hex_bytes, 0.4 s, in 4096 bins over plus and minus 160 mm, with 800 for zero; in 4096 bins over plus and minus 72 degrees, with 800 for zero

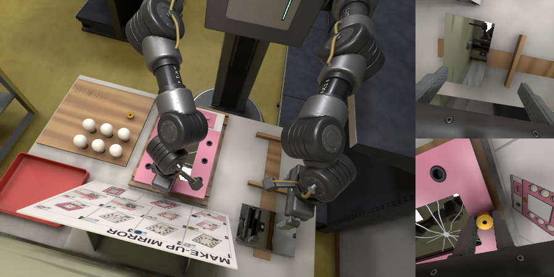R -40 722 235, 0 100 0, -34 0 -94, 25. L 261 621 157, -1 100 0, 27 0 96, 110. Base. Camera 767, 9 88 47, 100 -10 0

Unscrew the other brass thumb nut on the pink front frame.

7F47FD7FF7FA8022D0FFF800800800800800800000800800800
